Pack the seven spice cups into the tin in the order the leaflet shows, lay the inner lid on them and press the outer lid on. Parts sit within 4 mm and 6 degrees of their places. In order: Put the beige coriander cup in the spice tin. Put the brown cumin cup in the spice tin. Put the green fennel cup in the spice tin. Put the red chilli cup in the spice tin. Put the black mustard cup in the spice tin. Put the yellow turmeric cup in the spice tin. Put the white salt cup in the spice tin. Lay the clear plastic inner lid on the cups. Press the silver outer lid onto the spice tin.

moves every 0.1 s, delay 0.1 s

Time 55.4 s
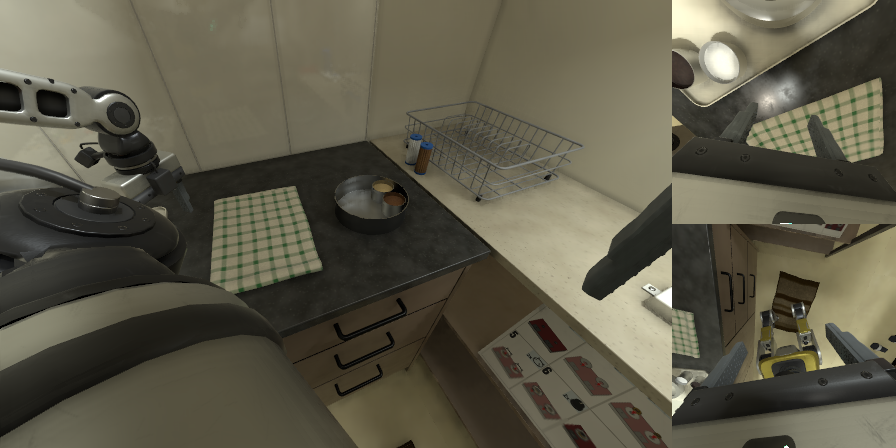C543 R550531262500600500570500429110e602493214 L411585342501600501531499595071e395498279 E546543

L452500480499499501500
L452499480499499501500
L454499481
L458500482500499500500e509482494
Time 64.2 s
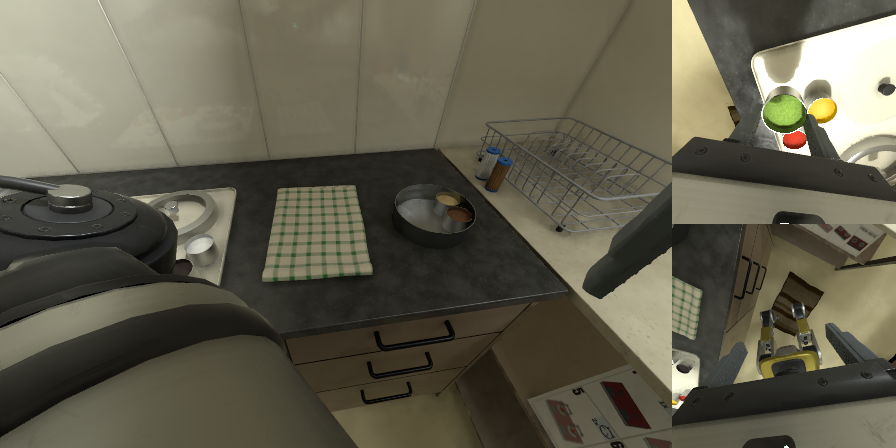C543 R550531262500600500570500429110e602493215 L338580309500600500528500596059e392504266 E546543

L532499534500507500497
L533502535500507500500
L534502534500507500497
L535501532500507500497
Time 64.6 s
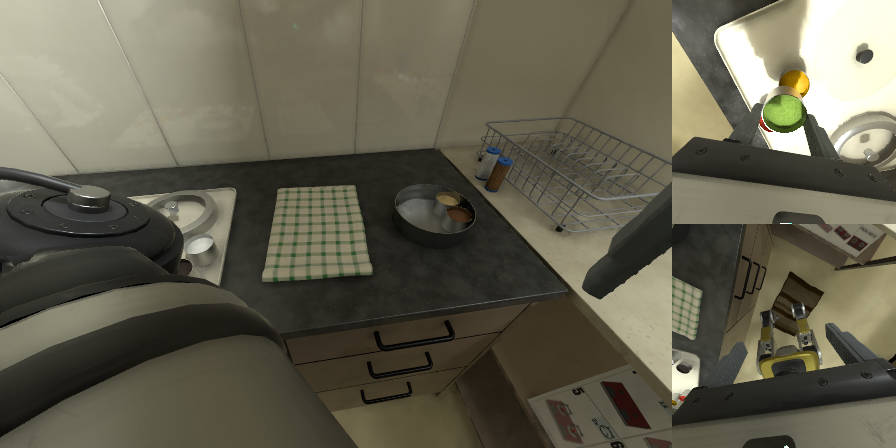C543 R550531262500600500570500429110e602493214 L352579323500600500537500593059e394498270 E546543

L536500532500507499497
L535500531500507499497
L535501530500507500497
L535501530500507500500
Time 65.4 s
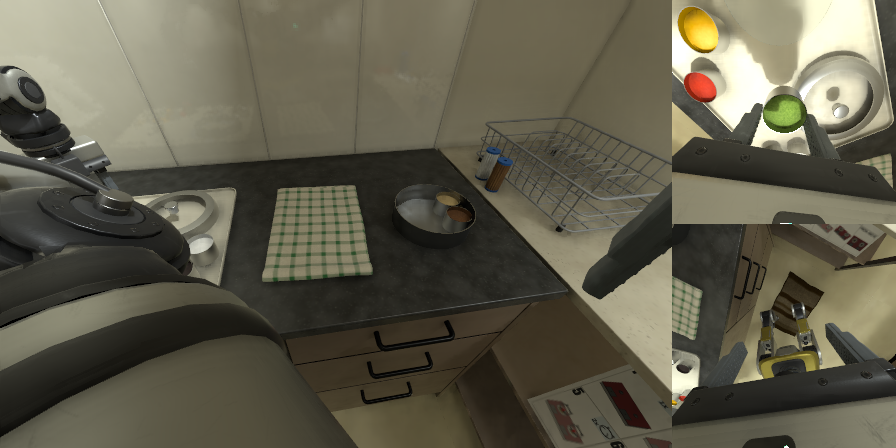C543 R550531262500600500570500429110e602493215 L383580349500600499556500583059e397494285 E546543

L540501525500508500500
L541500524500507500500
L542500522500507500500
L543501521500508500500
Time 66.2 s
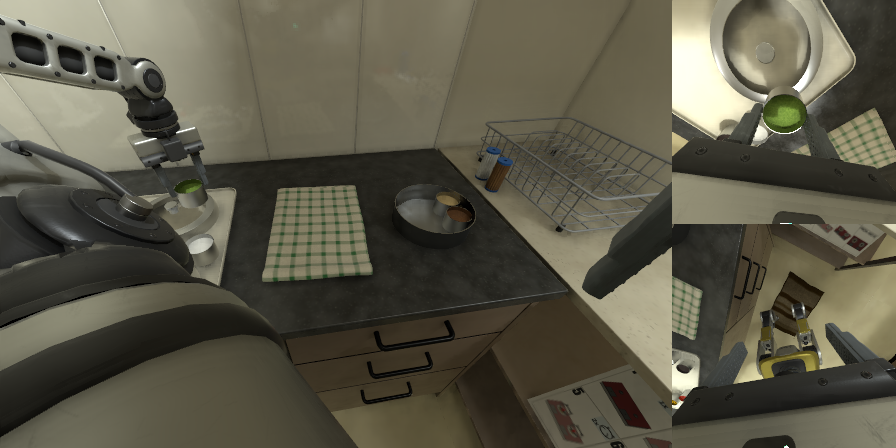C543 R550531262500600500570500429110e602493215 L419580368500600499574500567059e402497303 E546543

L545501514501509500500
L546501513501508500500
L547501511500508499500
L547501509500508499500
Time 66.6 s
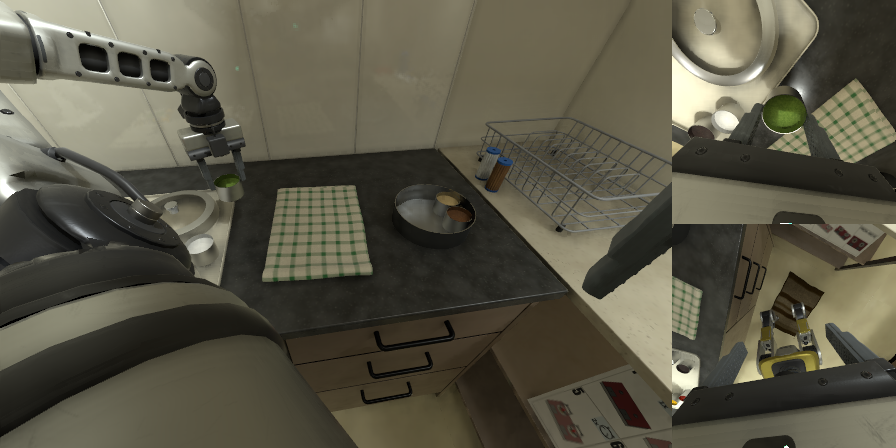C543 R550531262500600500570500429110e602493215 L439581374500600500582500557059e406502312 E546543

L546501507500508500500
L547501506500508500500
L548501505500508500500
L548501503500508500500
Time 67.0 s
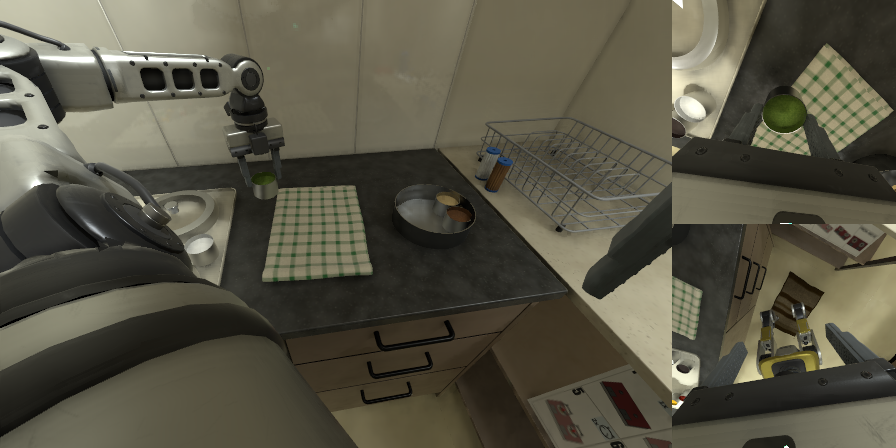C543 R550531262500600500570500429110e602493215 L459581377500600499588501547059e410516323 E546543

L547501501500508499500e531568522
L548501501500508499500
L549500499501508500500e542532519
L549501497500508500500e538514517
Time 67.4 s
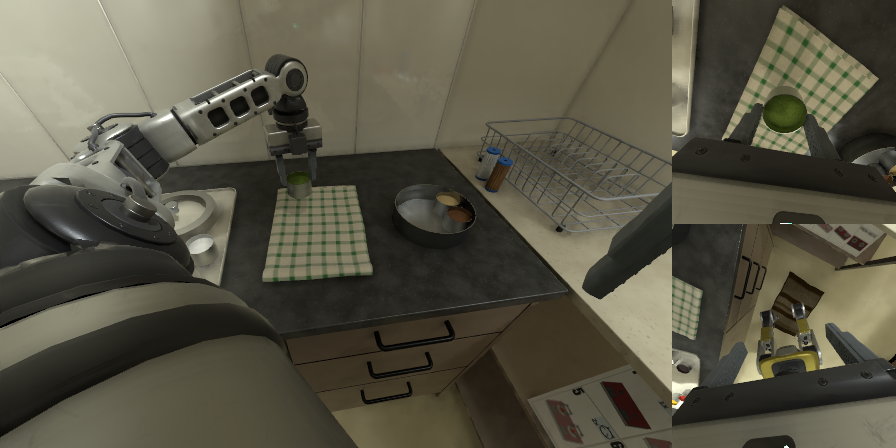C543 R550531262500600500570500429110e602493214 L482582378500600499594500535059e427546335 E546543

L547501496500508500500e535504515
L546501494500508500500e533502512
L546501492500508499500e534501511
L546501492500508499500e536503509
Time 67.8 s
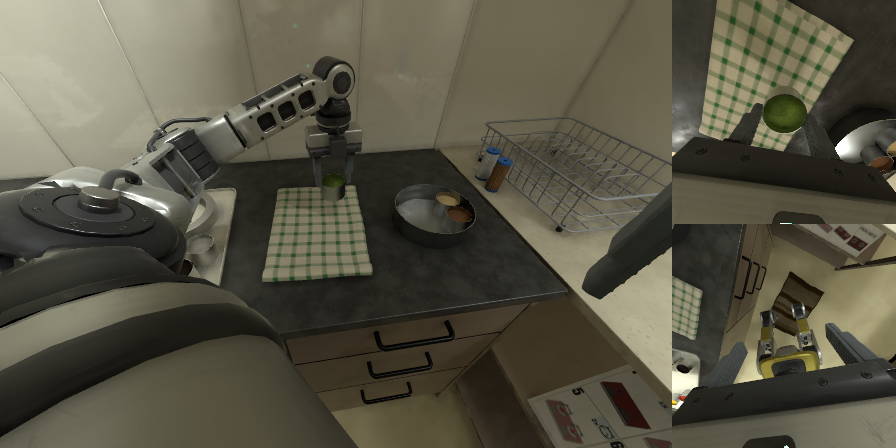C543 R550531262500600500570500429110e602493214 L499582376499600499597501525059e439547339 E546543

L546500491501508500500e538504507
L546500489501508500500
L546501488500507499500e537498504
L546501488500507499500e535492503
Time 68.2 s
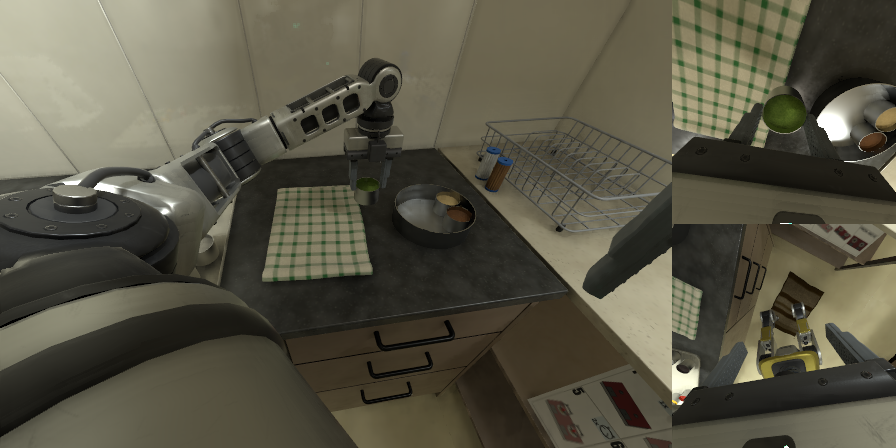C543 R550531262500600500570500429110e601493214 L519582372500600500599501513059e455548342 E546543

L545501487500507500500e536492501
L545501485500507500500
L545501484500507499500
L545501482500507499500
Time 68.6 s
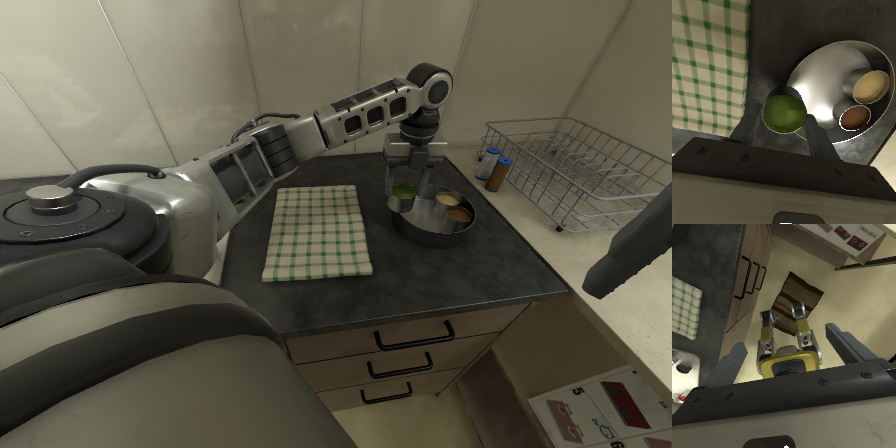C543 R550531262500600500570500429110e601493214 L539583366500600499600501503059e471546343 E546543

L542501483500506500500
L538500485500506500500
L531499488501505500500
L523499491501504499500
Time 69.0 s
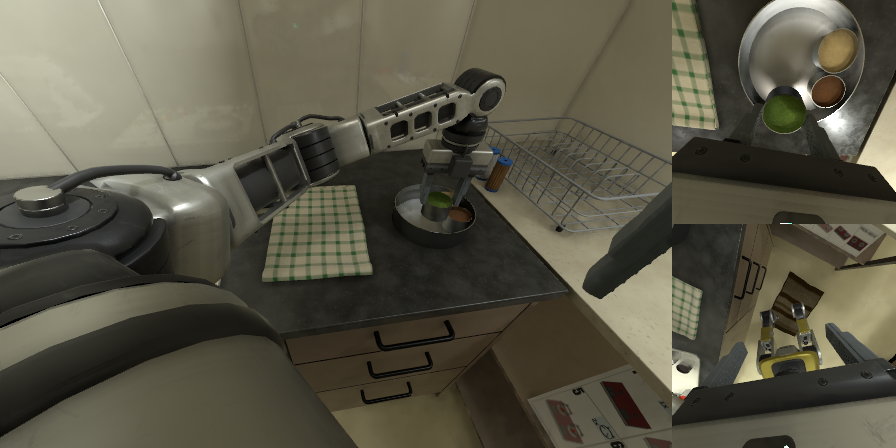C543 R550531262500600500570500429110e601493214 L558583359499600499600501493059e491544338 E546543

L514500495
L506500498
hold
hold
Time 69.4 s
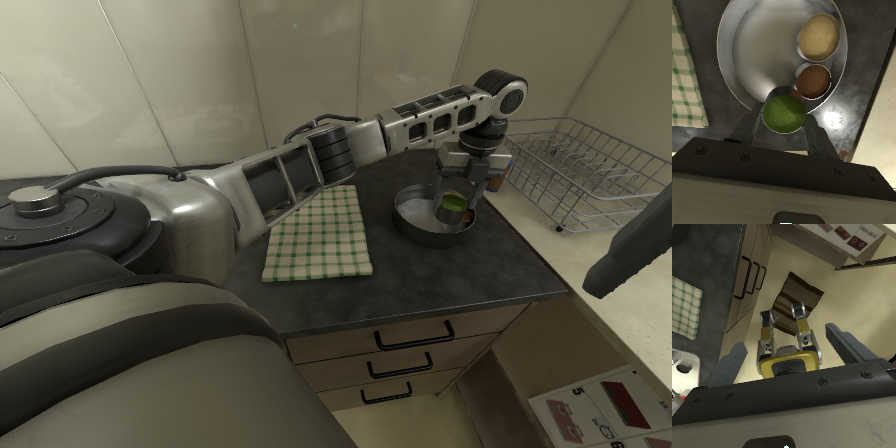C543 R550531262500600500570500429110e602493214 L561583357500600500600500491059e494544337 E546543

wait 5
L499502499
L499505498500501500500
L498507498
L498509498500501501500
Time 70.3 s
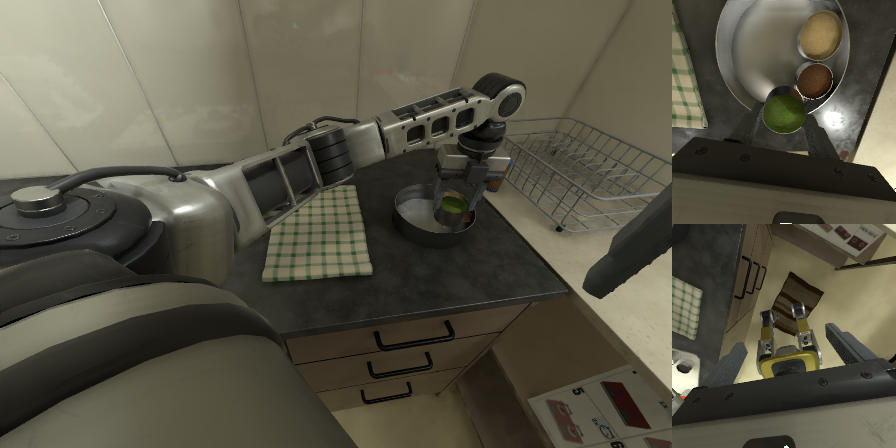C543 R550531262500600500570500429110e602493214 L561584357500600500600500490059e494544337 E546543

L499511498
L500512499
L500513500
L500514500
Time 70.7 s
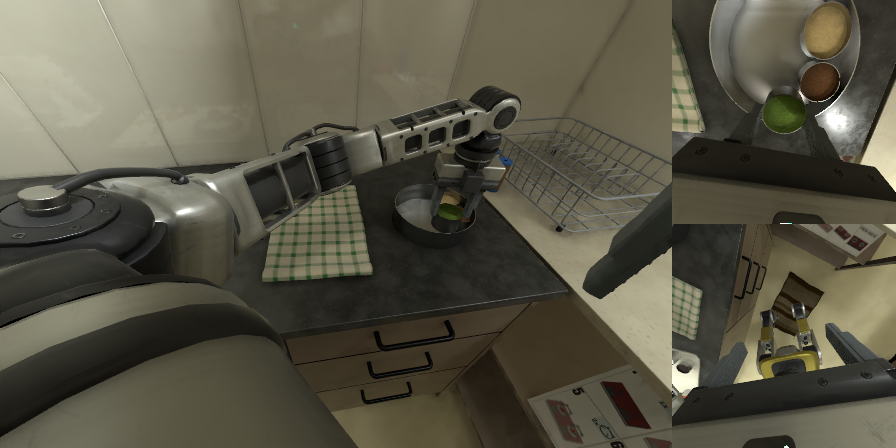C543 R550531262500600500570500429110e602493214 L561590356499600500599501490059e493547336 E546543

L500514500
L500513500
L500511500
L500511500
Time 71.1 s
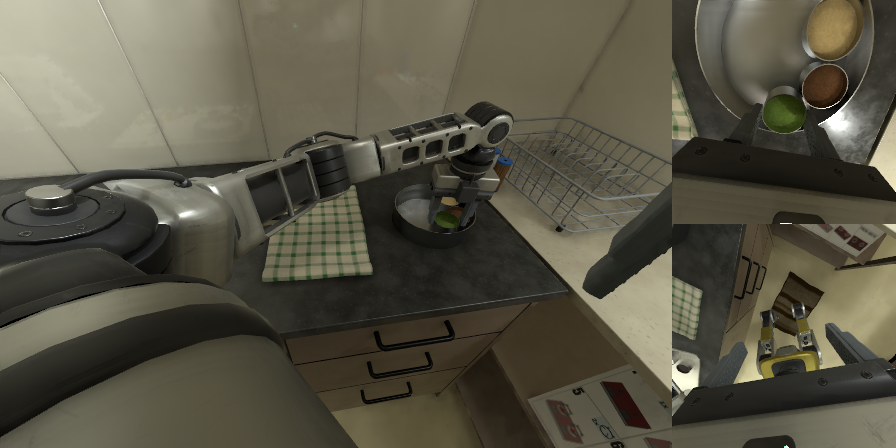C543 R550531262500600500570500429110e602493214 L561595356499600500599501490059e493549336 E546543

L500509500
L500506500
L500503500
hold
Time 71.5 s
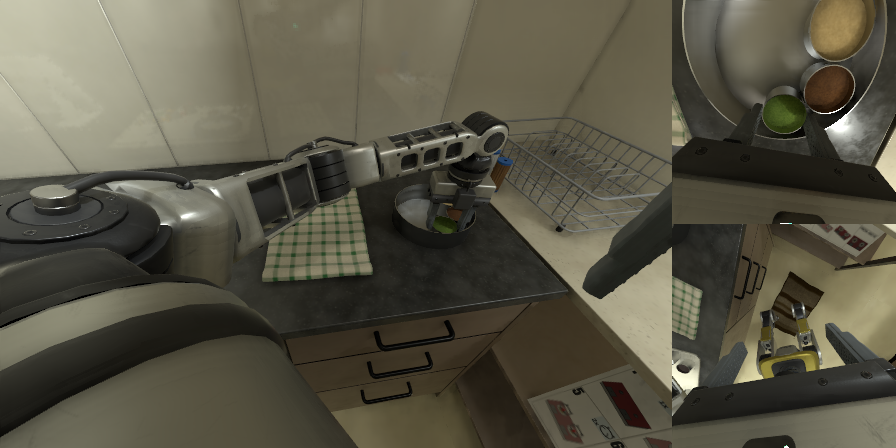C543 R550531262500600500570500429110e602493214 L561599356499600500599501490059e492551335 E546543

hold
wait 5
L500500500500500500514
L500500500500500500505
L500500500500500500497
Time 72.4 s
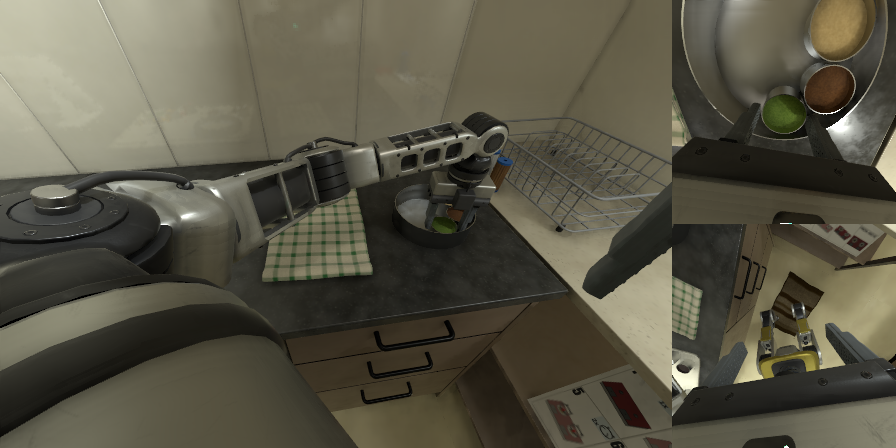C543 R550531262500600500570500429110e602493214 L561599356499600500599501490073e492551335 E546543

L500500500500500500497
L500500500500500500497
hold
hold
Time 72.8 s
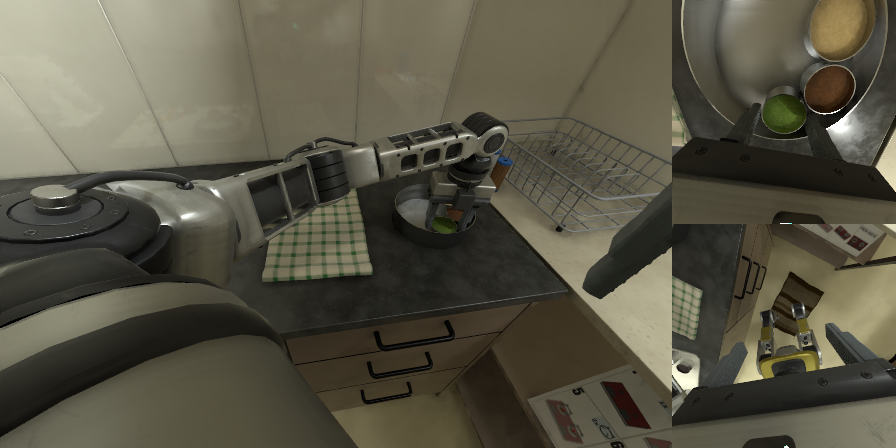C543 R550531262500600500570500429110e602493214 L561599356499600500599501490063e492551335 E546543

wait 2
L499490500
L499480500e498489504
L497472501
L491471503500500500505
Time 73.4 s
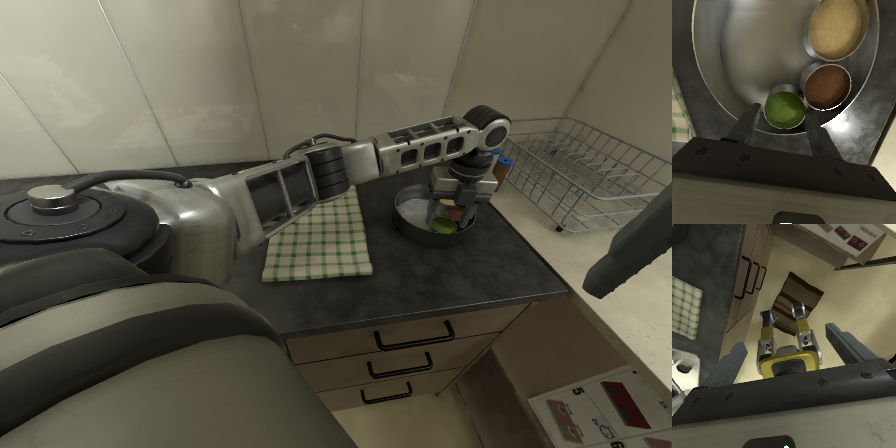C543 R550531262500600500570500429110e602493214 L560593356500600500599500490063e492548337 E546543

L477479507
L462490511499500500506
L453497514499501500500
L451499514
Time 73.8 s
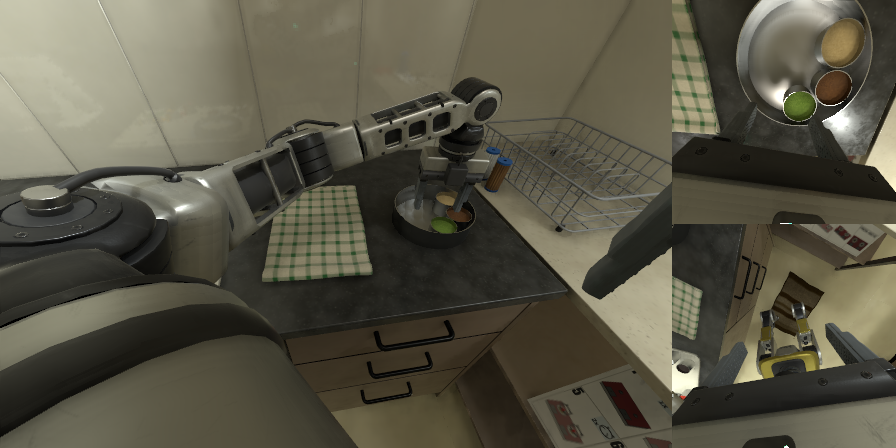C543 R550531262500600500570500429110e602493215 L551586359500600500599500490073e483547340 E546543

L451500512
L450500510500501501500e452498504
L450499509e453494502
L450500508
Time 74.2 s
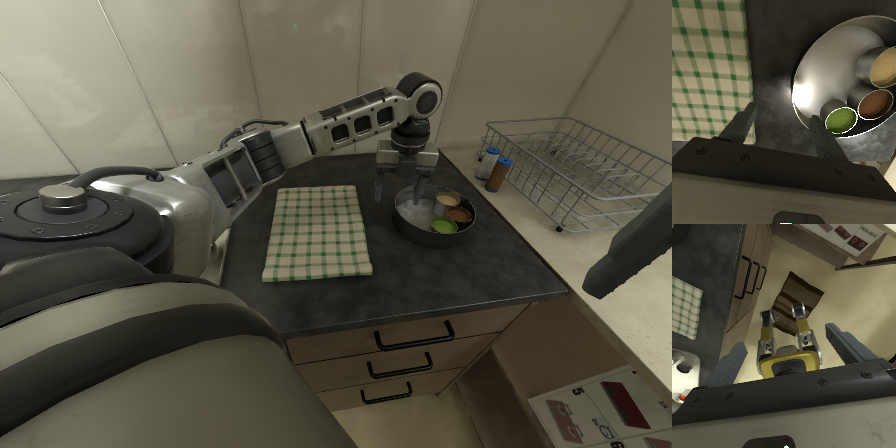C543 R550531262500600500570500429110e602493214 L530585364500600500599500488073e463548343 E546543

L449500507499501500500
L449500506
L449499504500501500500
L450499503
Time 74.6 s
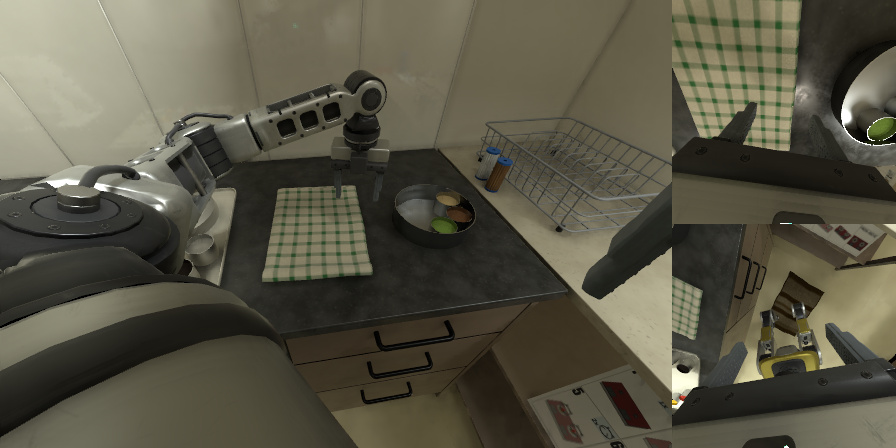C543 R550531262500600500570500429110e602493214 L505585367500600500599500487073e437543340 E546543

L449500501
L449500500
L450500498500501500500
L450500497
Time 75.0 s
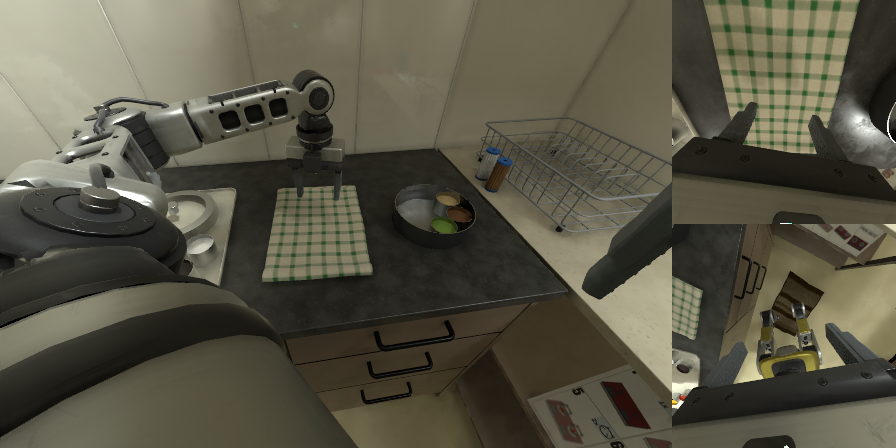C543 R550531262500600500570500429110e602493214 L486585368500600500599500486073e422536334 E546543

L449499495499501501500
L448499493499501501500
L449499492500501500500e475464467
L449499490e478468465
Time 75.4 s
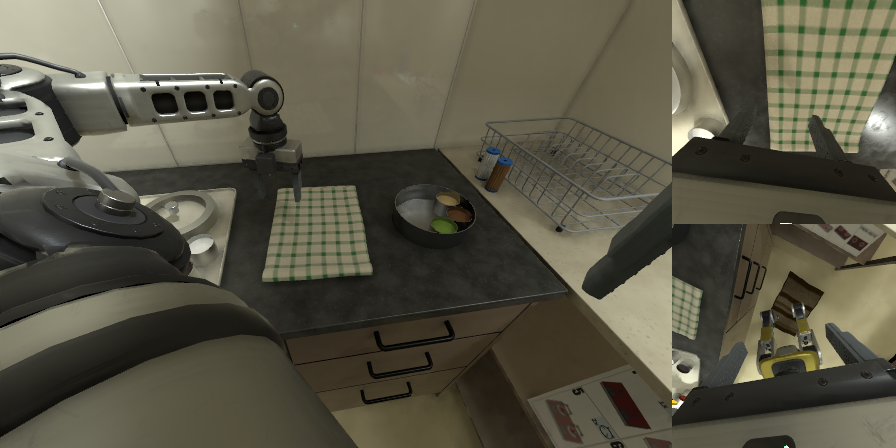C543 R550531262500600500570500429110e602493214 L461585365500600500599500484073e405517318 E546543

L451499488500501500500e482473466
L451500487
L451501485
L452500484
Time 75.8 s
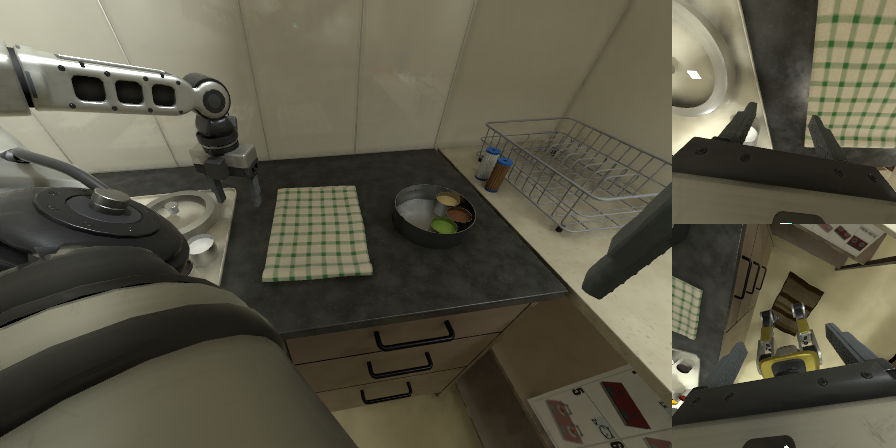C543 R550531262500600500570500429110e602493215 L440585360500600500599500483073e399506303 E546543

L452499482500501500500
L452499481
L453500479499501500500
L454500478
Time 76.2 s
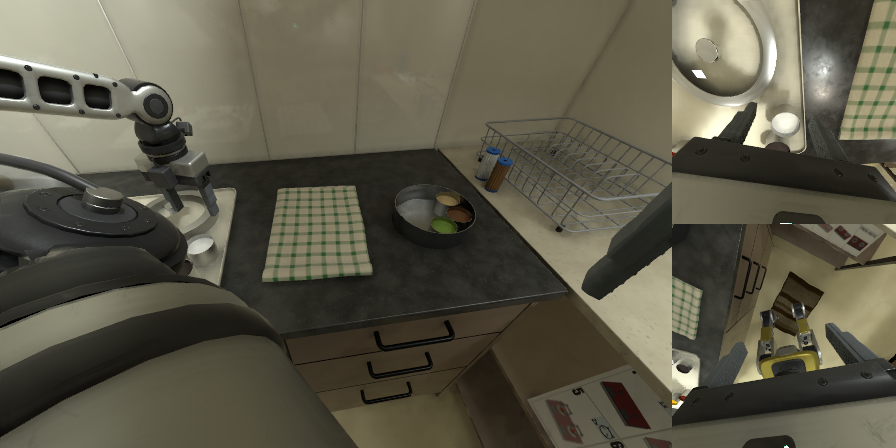C543 R550531262500600500570500429110e602493215 L422585353500600500598500482073e396501292 E546543

L455500477500501501500
L456500475
L457500474e496502468
L458500474500501500500
